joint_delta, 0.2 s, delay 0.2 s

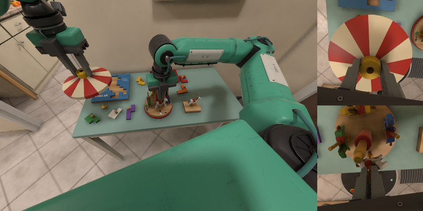R joints 91 45 -79 130 -82 98 -86, 417 -155 150, 0 0 -100, -14 -99 0, 5. L joints 111 33 -83 106 112 -102 57, 500 102 297, 0 0 -100, -34 -94 0, 34. Torso joints 515. Camera 124 -27 517, 55 -22 -81, -37 -93 0

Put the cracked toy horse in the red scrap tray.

R505499504498507504500495 L500500500500500500500490
